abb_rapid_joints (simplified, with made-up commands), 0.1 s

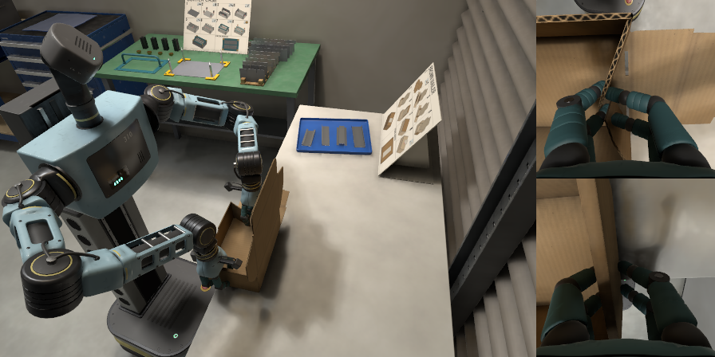R joints 98 36 -115 110 -96 67 -20, 443 -111 827, 11 1 -99, 8 -100 0, 6, tips 18 -26 130, 19 -3 129, -19 -2 129, -19 -24 130. L joints 58 42 -67 109 -112 97 157, 433 143 833, 0 -1 -100, -10 100 -1, 0, tips 18 -17 115, 19 -31 134, -19 -26 134, -19 -11 112. Torso joints 643. Base. Camera 816 -522 1687, -33 66 -67, 92 40 -6
T_ROB_R: MoveAbsJ [98.5,35.9,-114.7,110.0,-96.4,66.8,-19.5], v10, fine, tool0;
T_ROB_R: g_MoveTo 6.5;
T_ROB_R: Set_thumb [18.2,-25.9,130.2];
T_ROB_R: Set_index [18.6,-3.2,129.2];
T_ROB_R: Set_middle [-18.6,-1.6,129.2];
T_ROB_R: Set_ring [-18.6,-23.8,130.0];
T_ROB_L: MoveAbsJ [58.0,41.7,-67.1,109.5,-111.9,97.1,157.1], v10, fine, tool0;
T_ROB_L: g_MoveTo 0.0;
T_ROB_L: Set_thumb [18.2,-17.0,115.4];
T_ROB_L: Set_index [18.6,-30.8,134.3];
T_ROB_L: Set_middle [-18.6,-26.1,133.9];
T_ROB_L: Set_ring [-18.6,-11.3,112.2];
Set_torso [643.1];
Set_base [0.0,0.0,0.0];

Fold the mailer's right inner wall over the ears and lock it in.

T_ROB_R: MoveAbsJ [98.2,35.4,-114.9,109.6,-96.4,66.6,-19.4], v20, fine, tool0;
T_ROB_R: g_MoveTo 3.5;
T_ROB_R: Set_thumb [18.2,-24.9,130.2];
T_ROB_R: Set_index [18.6,-5.5,128.6];
T_ROB_R: Set_middle [-18.6,-4.7,127.7];
T_ROB_R: Set_ring [-18.6,-22.8,130.0];
T_ROB_L: MoveAbsJ [58.1,40.7,-68.2,108.1,-112.6,97.9,156.8], v60, fine, tool0;
T_ROB_L: Set_thumb [18.9,-26.4,105.6];
T_ROB_L: Set_index [18.6,-6.9,129.6];
T_ROB_L: Set_middle [-18.6,-5.9,129.1];
T_ROB_L: Set_ring [-18.6,-20.6,104.1];
